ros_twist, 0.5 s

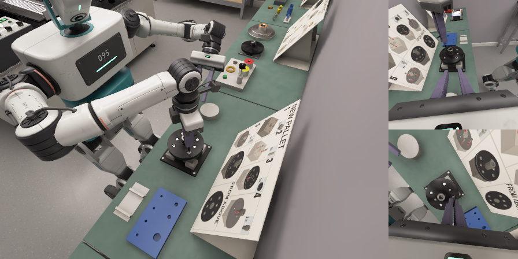R 512 -84 145, 0 0 -100, 74 -67 0, 4. L 451 110 147, 12 -78 -62, -99 -16 0, 30. Base. Camera 710 -409 695, -29 54 -79, 89 46 -1

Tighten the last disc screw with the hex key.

right_twist: {linear: {x: 0.000, y: -0.001, z: 0.000}, angular: {x: 0.00, y: 0.00, z: -2.10}}
right_gripper: {position: 0.000}
left_twist: {linear: {x: 0.000, y: 0.000, z: 0.000}, angular: {x: 0.00, y: 0.00, z: 0.00}}
left_gripper: {position: 0.030}
cmd_vel: {linear: {x: 0.000, y: 0.000}, angular: {z: 0.000}}
